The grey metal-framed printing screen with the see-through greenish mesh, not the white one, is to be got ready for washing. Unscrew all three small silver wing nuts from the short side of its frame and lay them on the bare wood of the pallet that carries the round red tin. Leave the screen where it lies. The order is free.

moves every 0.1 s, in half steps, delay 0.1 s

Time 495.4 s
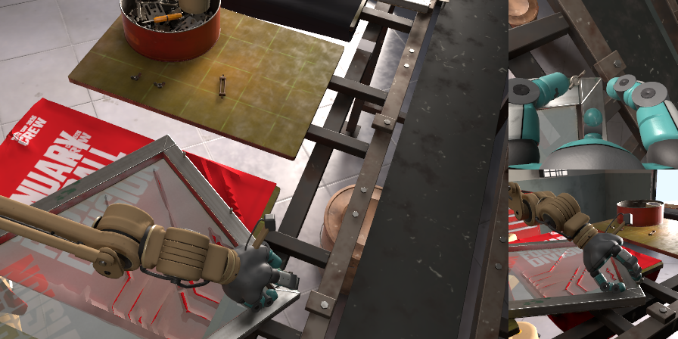C554 R522734359574566511518496402041t500463620i524514620m476514617e378679379

Rt500511502
Rt500511501
R503508500t500511500
Rt500511499
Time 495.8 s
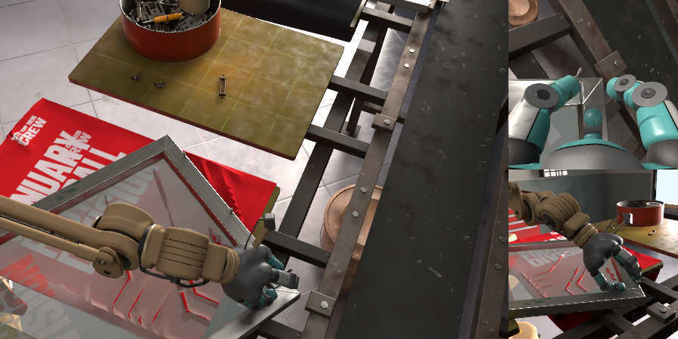C554 R521734359574566511518496402033t500475623i524514620m475514617e378679379

Rt500511498
Rt500513496
Rt500519490
Rt500520487
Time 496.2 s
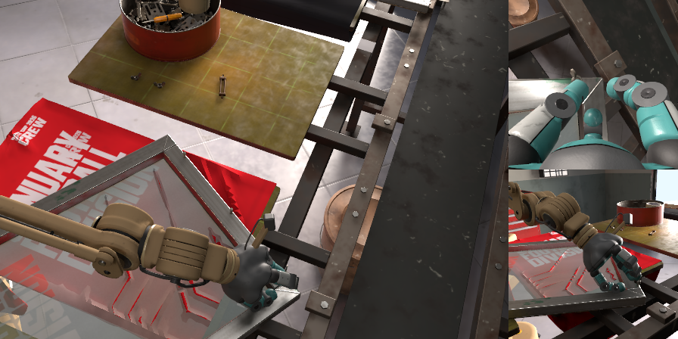C554 R521734359574566511518496402025t500487621i524514620m475514617e378679379

R504506501t500507495
Rt500502498
Rt500490504
Rt500489503
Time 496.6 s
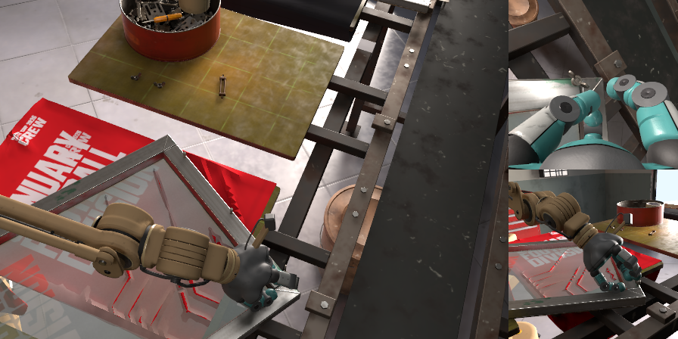C554 R521734359574566511517496402019t500496615i524514620m475514617e378679379

Rt500489503
Rt500489501
Rt500489500
Rt500489500
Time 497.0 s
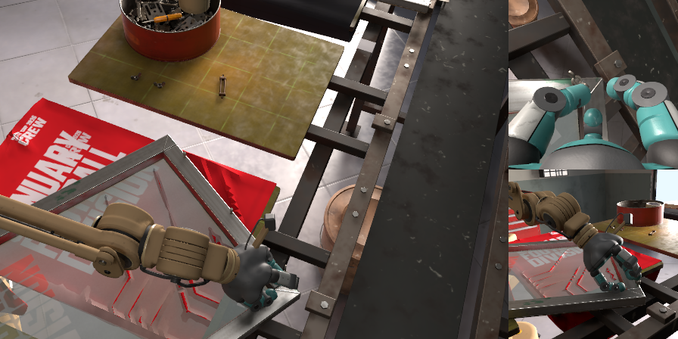C554 R521734359574566510517496402028t500482617i524514620m475514617e378679379

Rt500486501
Rt500483502
Rt500484502
hold
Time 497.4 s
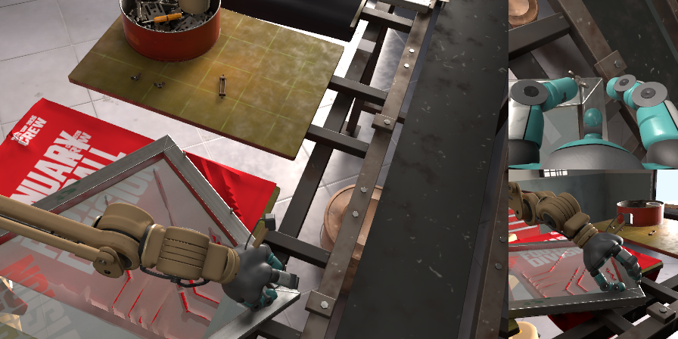C554 R521734359574566510517496402040t500465619i524514620m475514617e378679379

hold
hold
R503496500
R506486500500502497500
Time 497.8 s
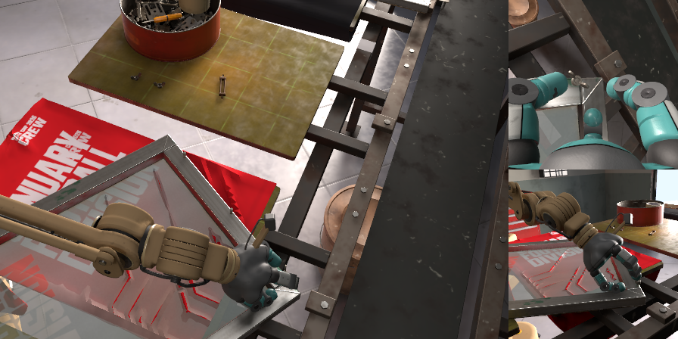C554 R522734359574566511517496402043t500460619i524514620m475514617e378679379

R513486498498510493500
R520490497497520489500m497502500
R523498497496526487500
R523502497494524489500
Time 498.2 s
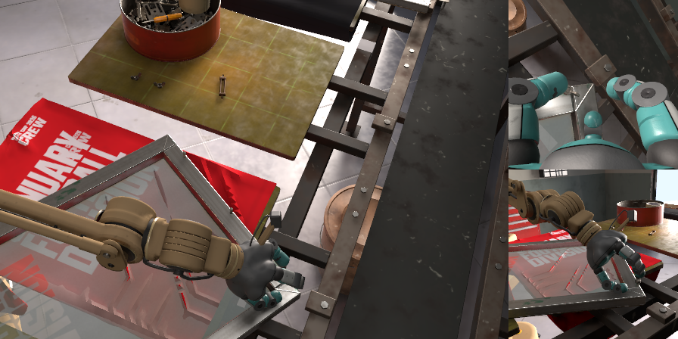C554 R525732359578562502507494400048t500460619i524514620m469518619e378679380

R514510497496516493500
R506514500
R500514500m498501501
R501514501500498500500m496502501
